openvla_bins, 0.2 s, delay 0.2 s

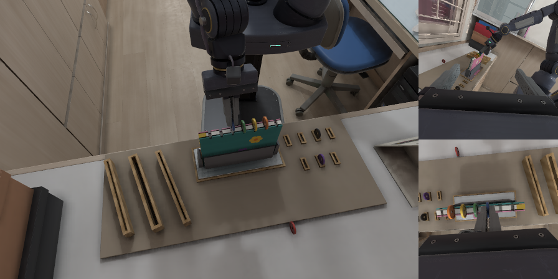R 53 -47 589, 11 80 59, -98 17 -5, 4. L 489 -325 578, -89 44 -14, -46 -87 19, 110. Camera 684, -4 -52 -85

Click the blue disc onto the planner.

128 129 130 128 128 128 0 128 128 128 128 128 128 255
